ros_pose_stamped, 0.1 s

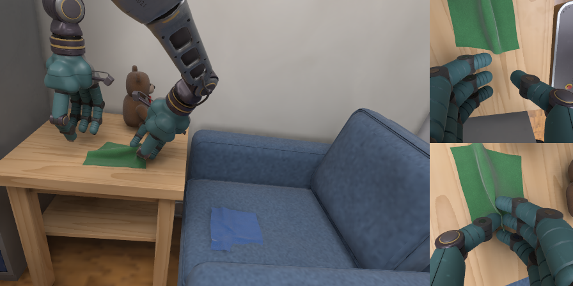R 393 583 646, -44 30 -85, 21 95 23, 0, tips 0 -14 232, 37 2 233, 0 13 235, -37 1 233. L 186 571 702, 1 0 -100, -16 -99 0, 34, tips 0 33 232, 37 -30 234, 0 -30 234, -37 -30 235. Camera 517 -210 1128, 12 87 -47, 99 -5 15
right_pose: {position: {x: 0.3929, y: 0.5830, z: 0.6460}, orientation: {x: -0.074, y: -0.959, z: -0.137, w: 0.238}}
right_gripper: {position: 0.0000}
right_thumb: {thumb_x: 0.0000, thumb_y: -0.0145, thumb_z: 0.2319}
right_index: {index_x: 0.0368, index_y: 0.0017, index_z: 0.2332}
right_middle: {middle_x: 0.0000, middle_y: 0.0133, middle_z: 0.2353}
right_ring: {ring_x: -0.0368, ring_y: 0.0014, ring_z: 0.2333}
left_pose: {position: {x: 0.1858, y: 0.5709, z: 0.7018}, orientation: {x: 0.997, y: -0.081, z: 0.003, w: 0.002}}
left_gripper: {position: 0.0343}
left_thumb: {thumb_x: 0.0000, thumb_y: 0.0327, thumb_z: 0.2317}
left_index: {index_x: 0.0368, index_y: -0.0301, index_z: 0.2343}
left_middle: {middle_x: 0.0000, middle_y: -0.0299, middle_z: 0.2344}
left_ring: {ring_x: -0.0368, ring_y: -0.0298, ring_z: 0.2345}

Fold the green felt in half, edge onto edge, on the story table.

right_pose: {position: {x: 0.3928, y: 0.5833, z: 0.6456}, orientation: {x: -0.074, y: -0.959, z: -0.137, w: 0.239}}
right_gripper: {position: 0.0001}
right_thumb: {thumb_x: 0.0000, thumb_y: -0.0078, thumb_z: 0.2293}
right_index: {index_x: 0.0369, index_y: 0.0017, index_z: 0.2335}
right_middle: {middle_x: 0.0000, middle_y: 0.0073, middle_z: 0.2336}
right_ring: {ring_x: -0.0369, ring_y: 0.0017, ring_z: 0.2337}
left_pose: {position: {x: 0.2151, y: 0.5822, z: 0.6875}, orientation: {x: 0.997, y: -0.081, z: 0.002, w: 0.002}}
left_gripper: {position: 0.0374}
left_thumb: {thumb_x: 0.0000, thumb_y: 0.0346, thumb_z: 0.2317}
left_index: {index_x: 0.0369, index_y: -0.0319, index_z: 0.2343}
left_middle: {middle_x: 0.0000, middle_y: -0.0317, middle_z: 0.2344}
left_ring: {ring_x: -0.0369, ring_y: -0.0316, ring_z: 0.2345}
